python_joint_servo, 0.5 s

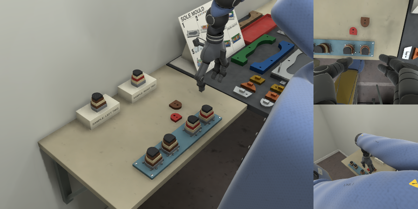R joints 132 49 -120 140 -73 19 -95, 510 -245 197, 0 -1 -100, 3 -100 1, 70, tips 0 -47 175, 15 46 177, -15 46 177. Torso joints 630. Base. Camera -119 675 967, 55 -55 -63, -71 -71 1
arm.servo_j([2.300, 0.847, -2.089, 2.445, -1.267, 0.338, -1.653])
arm.gripper.move(0.070)
arm.move_thumb(0.000, -0.047, 0.175)
arm.move_index(0.015, 0.046, 0.177)
arm.move_middle(-0.015, 0.046, 0.177)
torso.move(0.630)
base.move(0.000, 0.000, 0.000)

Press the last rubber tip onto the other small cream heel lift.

finish()
